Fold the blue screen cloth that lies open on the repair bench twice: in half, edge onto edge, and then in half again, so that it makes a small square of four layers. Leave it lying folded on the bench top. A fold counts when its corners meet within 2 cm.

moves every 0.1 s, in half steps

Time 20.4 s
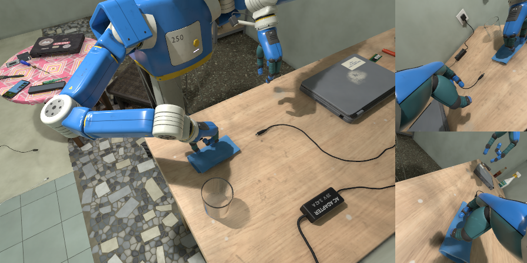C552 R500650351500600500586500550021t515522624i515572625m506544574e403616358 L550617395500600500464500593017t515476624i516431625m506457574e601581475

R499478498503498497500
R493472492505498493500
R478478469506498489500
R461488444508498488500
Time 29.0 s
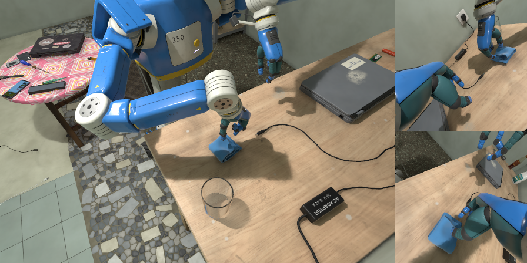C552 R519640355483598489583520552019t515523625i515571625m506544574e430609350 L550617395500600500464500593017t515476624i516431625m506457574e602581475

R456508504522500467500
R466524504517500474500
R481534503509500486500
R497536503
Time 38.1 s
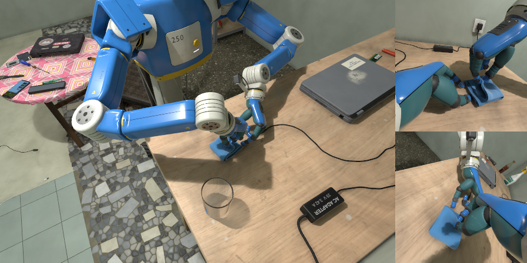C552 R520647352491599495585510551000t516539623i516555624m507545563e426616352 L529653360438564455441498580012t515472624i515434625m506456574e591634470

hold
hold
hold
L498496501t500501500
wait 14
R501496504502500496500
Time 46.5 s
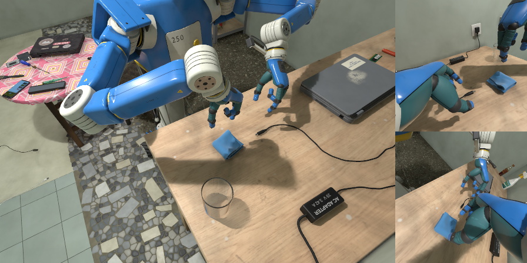C552 R512621355487599491584516552038t515511625i515583626m506543574e425601350 L548633380459586470452507587035t515488624i515418625m506456574e604602485

R477478513503500497500
hold
Rt501499500
hold
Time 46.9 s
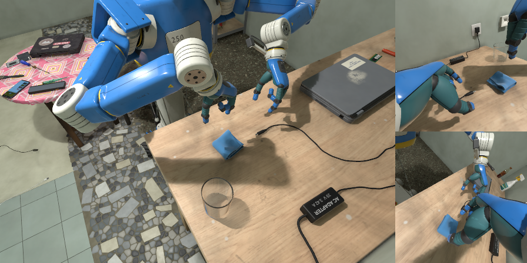C552 R510619356488599493584514552040t515509625i515584626m506543574e423600350 L548633380460586470452507587039t515490624i515416625m506456574e604602485

hold
R498496501
hold
hold
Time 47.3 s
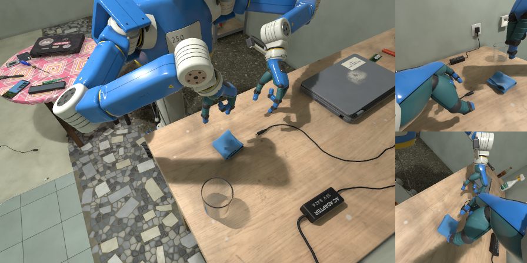C552 R510619356488599493584514552041t515508625i515584626m506543574e423600350 L548633380460586470452507587039t515490624i515416625m506456574e604602485

R498496501
hold
hold
hold
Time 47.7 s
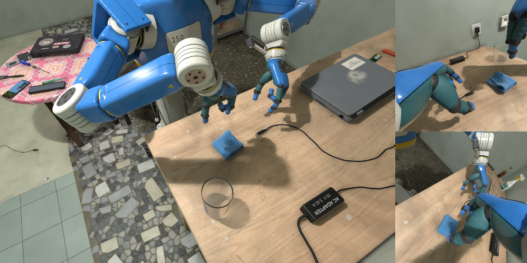C552 R509619356488599493584514552041t515508625i515584626m506543574e423600350 L548633380460586470452507587039t515490624i515416625m506456574e604602485

done
